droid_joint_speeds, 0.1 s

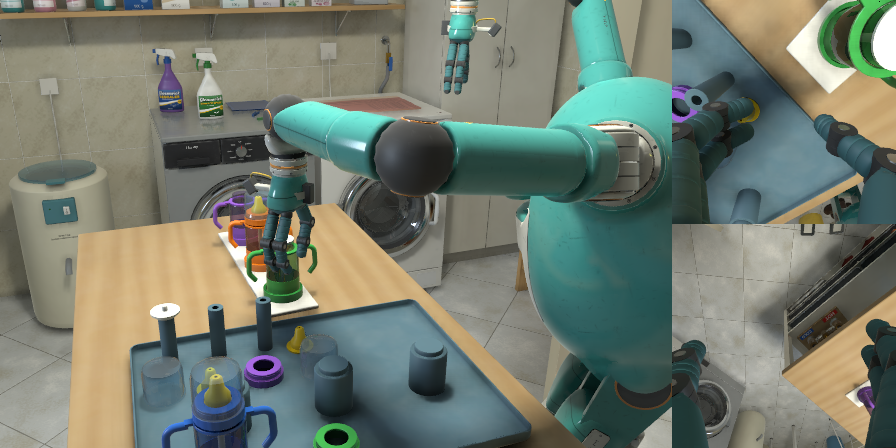R joints 0 136 38 107 138 -92 -51, 336 -284 338, 0 0 -100, 0 100 0, 126, tips 0 -75 146, 12 74 147, -12 74 147. L joints 94 75 -75 96 -81 88 -55, 495 304 131, 0 1 -100, -11 -99 -1, 49, tips 0 34 145, 12 -32 146, -12 -33 146. Torso joints 468. Base. Camera 87 1191 580, 32 -87 -37, -94 -35 0

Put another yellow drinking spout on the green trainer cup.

[0.01, 0.00, 0.00, 0.00, 0.00, -0.01, 0.00, 0.00, 0.000, 0.000, 0.000, 0.000, 0.000, 0.000, 0.000, 0.000, 0.000, -0.19, 0.50, -0.18, 0.37, -0.03, -0.35, -0.52, 0.61, 0.000, 0.000, 0.000, 0.000, 0.000, 0.000, 0.000, 0.000, 0.000, -0.002, 0.000, 0.000, 0.00]
